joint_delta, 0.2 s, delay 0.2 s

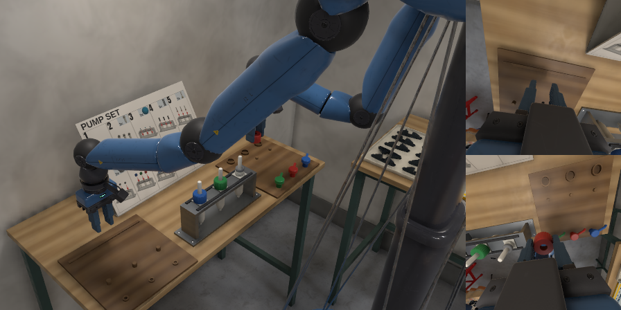R joints -15 7 100 0 -107 15, 461 -114 987, 0 -1 -100, 0 -100 1, 38. L joints 20 32 44 0 -76 -20, 573 395 887, 0 0 -100, 0 -100 0, 30. Torso joints 845. Base. Camera -261 859 1710, 53 -64 -55, -76 -65 2

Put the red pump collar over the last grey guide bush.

R409523507503470591495 L500499501500499500500 B500500500
